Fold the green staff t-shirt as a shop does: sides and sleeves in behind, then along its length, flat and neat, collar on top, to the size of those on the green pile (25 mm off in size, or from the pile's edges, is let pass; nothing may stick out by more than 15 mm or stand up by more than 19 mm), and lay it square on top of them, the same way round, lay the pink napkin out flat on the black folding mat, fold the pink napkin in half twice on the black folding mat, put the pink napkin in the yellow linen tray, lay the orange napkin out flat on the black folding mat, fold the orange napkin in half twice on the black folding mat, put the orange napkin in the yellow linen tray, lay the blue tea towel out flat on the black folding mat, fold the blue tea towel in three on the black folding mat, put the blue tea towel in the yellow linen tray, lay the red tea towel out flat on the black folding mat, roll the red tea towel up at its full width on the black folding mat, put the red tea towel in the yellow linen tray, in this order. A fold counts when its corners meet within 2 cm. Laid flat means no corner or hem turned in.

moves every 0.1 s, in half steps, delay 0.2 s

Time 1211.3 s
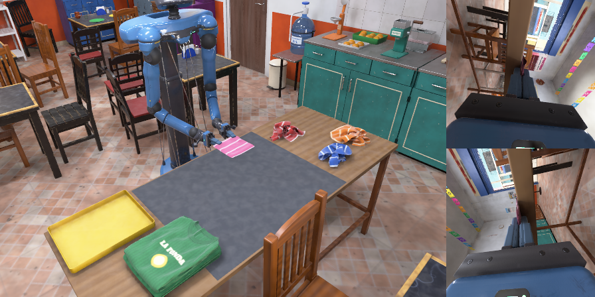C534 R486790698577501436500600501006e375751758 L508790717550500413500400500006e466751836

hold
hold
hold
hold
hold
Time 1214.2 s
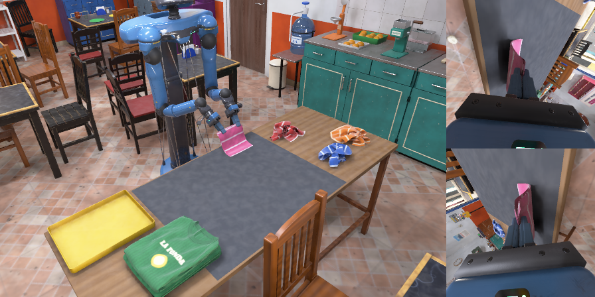C534 R493764690559569457456572554006e392752751 L515764709532568435545428447006e471752818

R520450476510500508500 L518452474510500510500
R520448476510500508500 L522448474510500508500
R520446478510500508500 L522446478510500508500
R518444480508500508500 L520444480508500508500
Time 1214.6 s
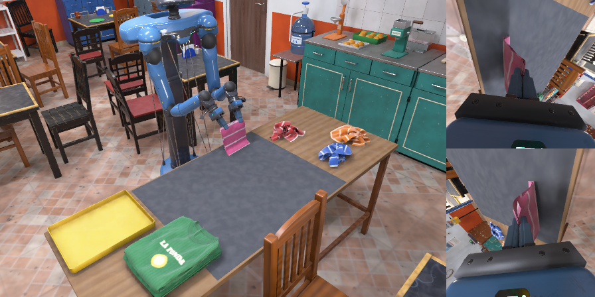C534 R497753685553577464450562560006e407749742 L519753704526577442550438440006e478749802

R516438482506500504500 L516440482506500504500
R514432486 L514434486
R510438490 L510438488
R506452492 L506450492
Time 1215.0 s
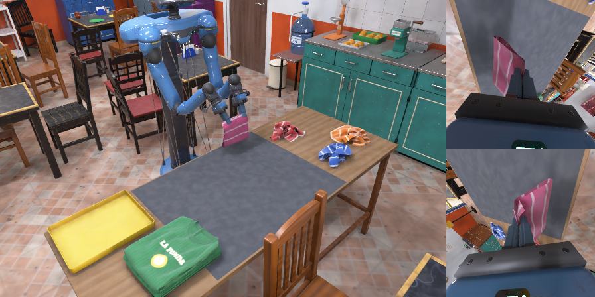C534 R501741681549582469447556563006e420743733 L523741699522582447553444436006e485743788

R504472496 L504470496
R502488498 L502488498
hold
hold
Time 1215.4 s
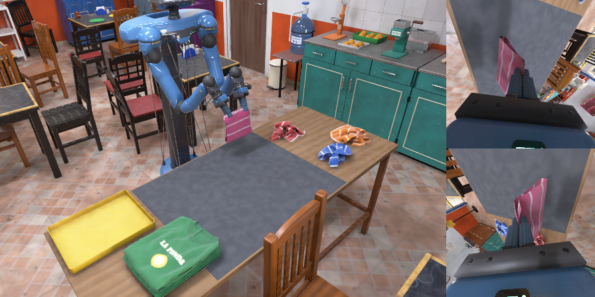C534 R503730679549582470447556564006e426738728 L525730697522582447553444436006e488738780

hold
hold
hold
hold
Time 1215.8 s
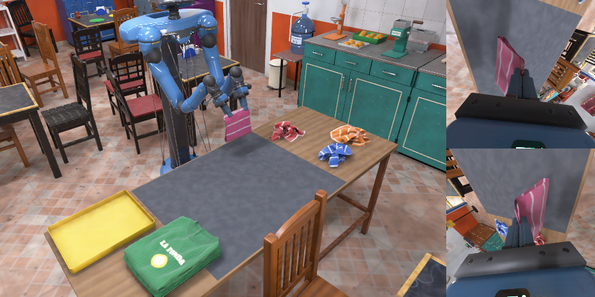C534 R503730679549582469447556564006e426738728 L525730697522582447553444436006e488738780

hold
hold
hold
hold
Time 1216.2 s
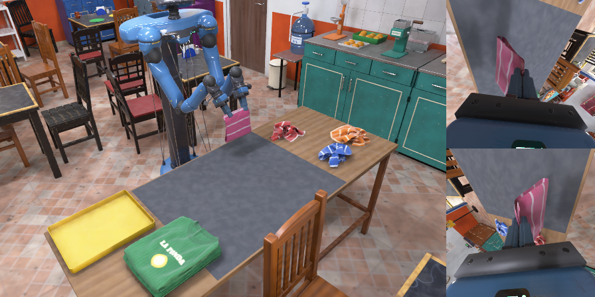C534 R503730679549582469447556564006e426738728 L525730697522582447553444436006e488738780

hold
hold
hold
hold
hold
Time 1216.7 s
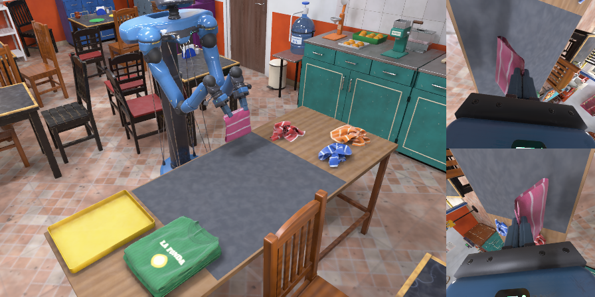C534 R503730679549582469447556564006e426738728 L525730697522582447553444436006e488738780

hold
hold
hold
hold
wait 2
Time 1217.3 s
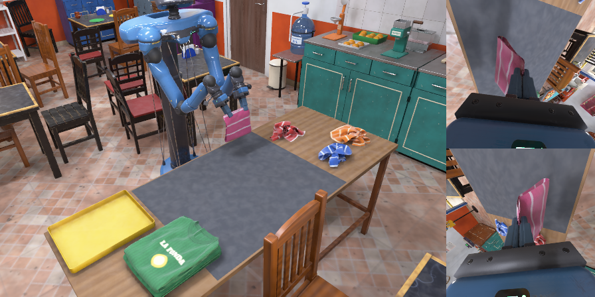C534 R503730679549582469447556564006e426738728 L525730697522582447553444436006e488738780

hold
hold
hold
hold
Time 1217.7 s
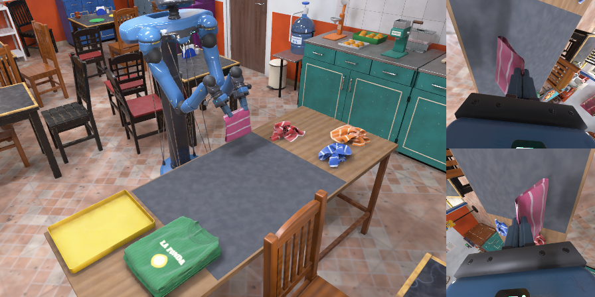C534 R503730679549582469447556564006e426738728 L525730697522582447553444436006e488738780

hold
hold
hold
hold
hold
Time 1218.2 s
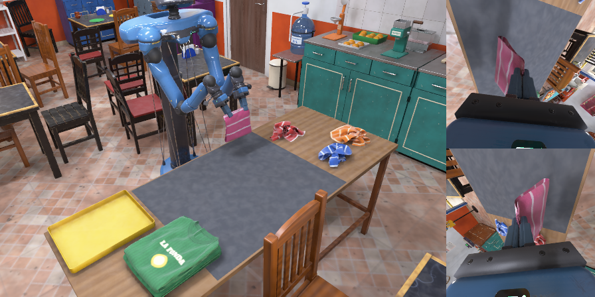C534 R503730679549582469447556564006e426738728 L525730697522582447553444436006e488738780

hold
hold
hold
hold
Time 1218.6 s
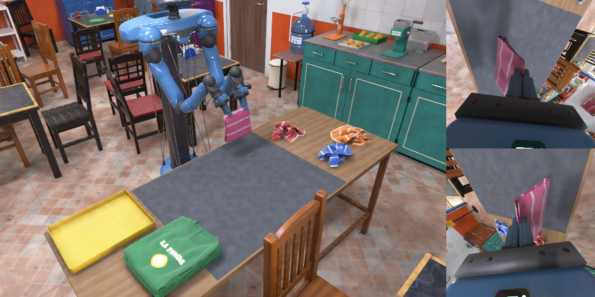C534 R503730679549582469447556564006e426738728 L525730697522582447553444436006e488738780

hold
hold
hold
hold
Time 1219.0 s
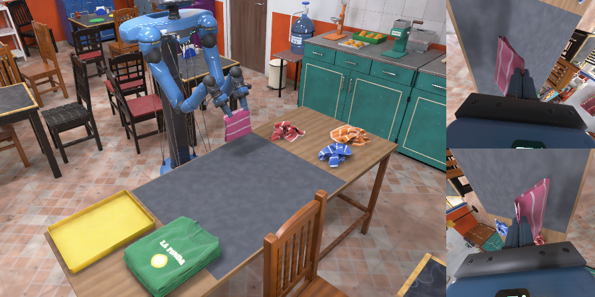C534 R503730679549582469447556564006e426738728 L525730697522582447553444436006e488738780

hold
hold
hold
hold
hold
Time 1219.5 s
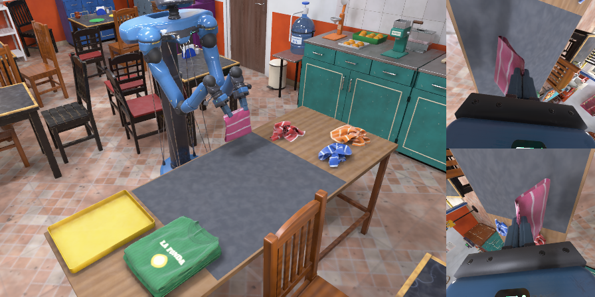C534 R503730679549582469447556564006e426738728 L525730697522582447553444436006e488738780

hold
hold
hold
hold
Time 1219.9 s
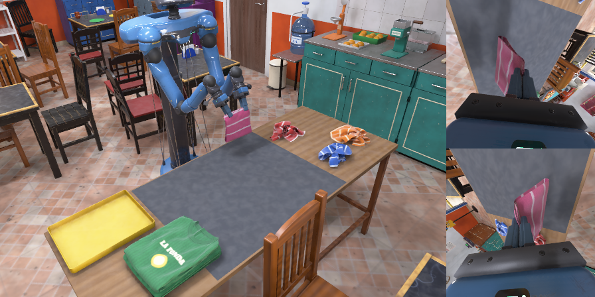C534 R503730679549582469447556564006e426738728 L525730697522582447553444436006e488738780

hold
hold
hold
hold
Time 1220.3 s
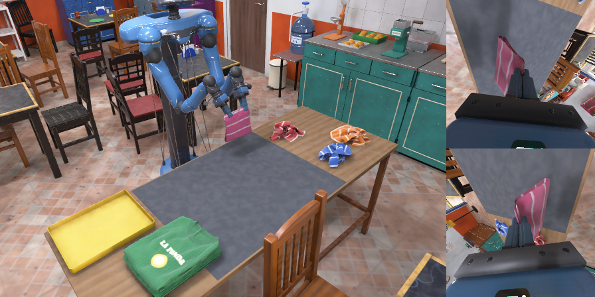C534 R503730679549582469447556564006e426738728 L525730697522582447553444436006e488738780

hold
hold
B500499500
B500496500
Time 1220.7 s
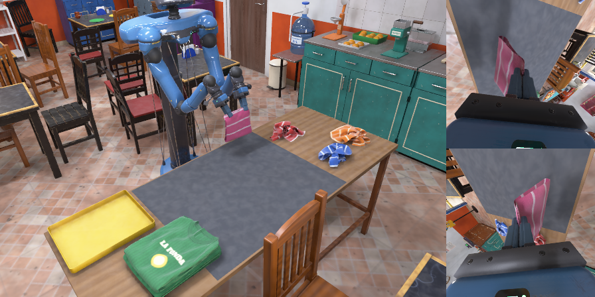C534 R503730679549582469447556564006e426738728 L525730697522582447553444436006e488738780

B501491500
B502485500
B503480500
B504476500
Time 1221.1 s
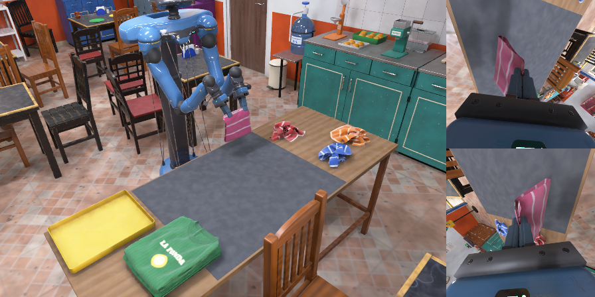C534 R502730678549582469447556563006e425738727 L524730696522582447553444436006e487738779

B505472500
B505467500
B506463500
B507459500
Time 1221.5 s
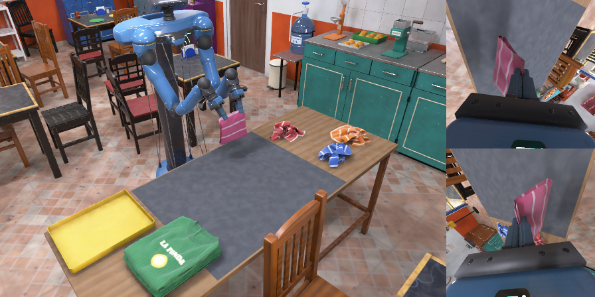C534 R495730669549582469447556564006e418738719 L517730688522582447553444436006e480738771

B507455499
B507450499
B508447500
B509445500
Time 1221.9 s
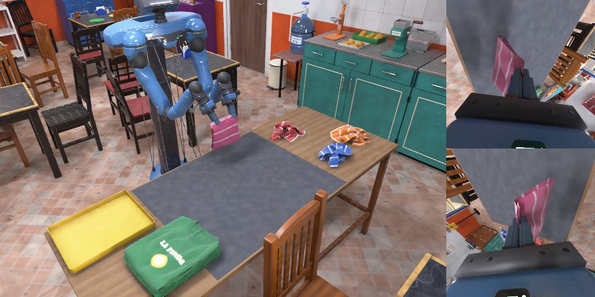C534 R483730656549582469447556564006e406738705 L505730674522582447553444436006e468738757

B510441500
B510438500
B510436500
B511431500
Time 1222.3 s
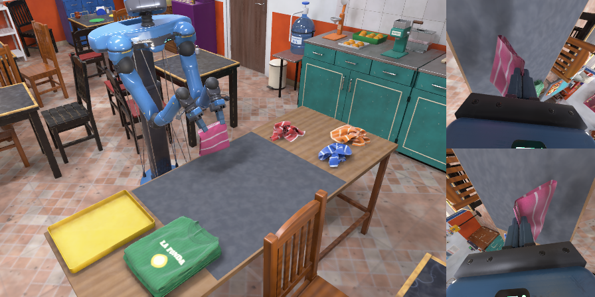C534 R466730637549582469447556564006e390738686 L489730655522582447553444436006e452738738

B511430499
B511429499
B511430500
B511430500
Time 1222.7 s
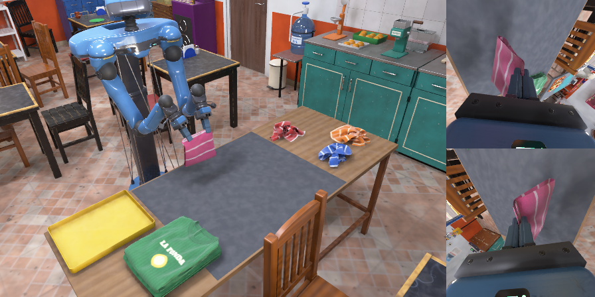C534 R446730614549582469447556564006e370738663 L469730632522582447553444436006e432738716

B511430500
B511429500
B511428500
B511427499
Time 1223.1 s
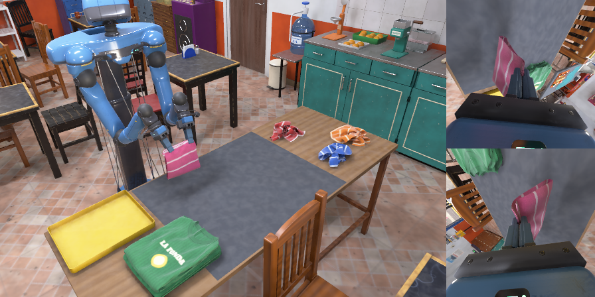C534 R426730590549582469447556564006e349738639 L448730609522582447553444436006e411738691

B511428499
B511429500
B511432500
B511433500
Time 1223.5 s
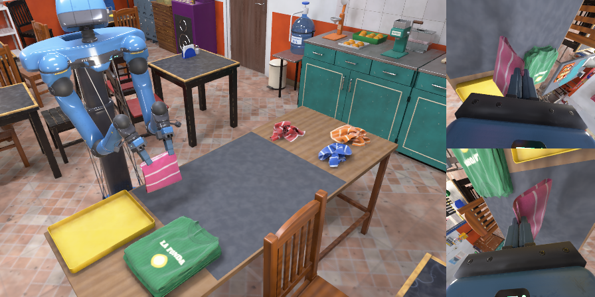C534 R403730565549582469447556564006e327738615 L426730583522582447553444436006e390738667

B510435500
B510437500
B510440500
B509442500
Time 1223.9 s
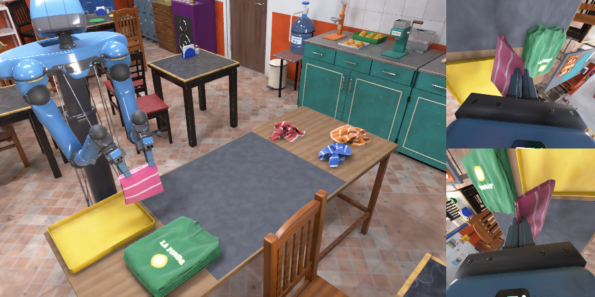C534 R384730542549582469447556564006e307738592 L406730561522582447553444436006e370738644

B508446499
B508449499
B507453500
B507457500
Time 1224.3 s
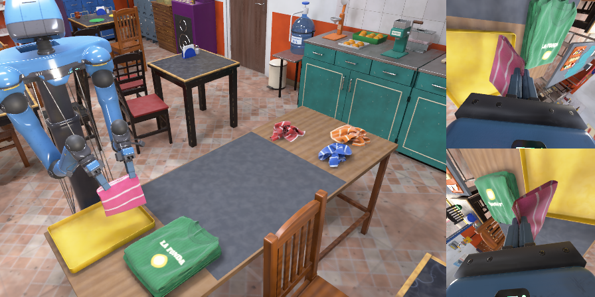C534 R366730522549582469447556564006e290738572 L389730541522582447553444436006e352738624

B506461500
B506465500
B505470500
B504474500
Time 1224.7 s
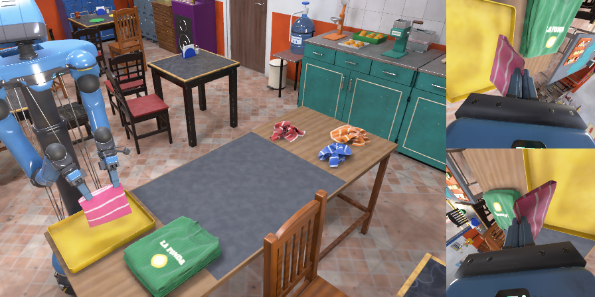C534 R353730508549582469447556564006e277738558 L375730526522582447553444436006e339738610

B503479500
B503483500
B502489500
B501493500
